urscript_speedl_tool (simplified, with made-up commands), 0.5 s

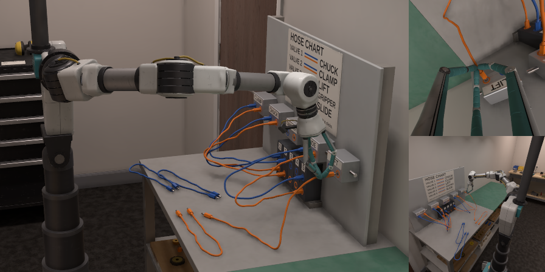R 354 804 1858, 26 96 8, 66 -24 71, 1, tips 0 -5 199, 9 3 197, -6 2 198. Base. Camera 1025, 0 34 94, 100 -1 0

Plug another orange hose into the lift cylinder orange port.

speedl(in_tool([-0.006, 0.008, 0.008, 0.00, 0.00, 0.00]), a=5)
rq_move(255)
set_thumb([0.000, 0.000, 0.000])
set_index([-0.002, -0.001, -0.002])
set_middle([0.000, 0.000, 0.000])
set_base([0.000, 0.000, 0.000])
